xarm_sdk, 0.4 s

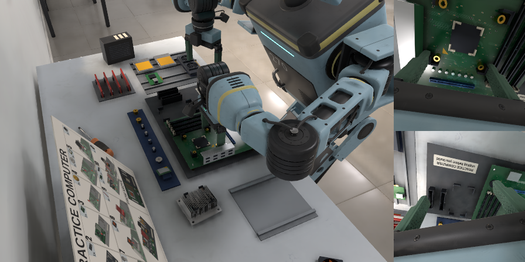R 338 -162 167, 0 0 -100, -42 91 0, 110. L 409 63 51, 0 -1 -100, 0 -100 1, 97. Base. Camera 739 734 732, -29 -69 -66, -92 40 -2
right.set_servo_cartesian([338.0, -162.2, 167.5, 179.9, 0.1, -155.1])
right.set_gripper_position(850)
left.set_servo_cartesian([409.2, 63.2, 51.2, 179.7, 0.0, 0.0])
left.set_gripper_position(748)
base.move(0.0, 0.0, 0.0)

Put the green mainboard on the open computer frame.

right.set_servo_cartesian([337.8, -162.2, 167.6, 179.9, 0.2, -155.1])
left.set_servo_cartesian([409.1, 63.2, 46.9, 179.7, -0.1, 0.0])
left.set_gripper_position(654)
base.move(-0.1, 0.0, 0.0)
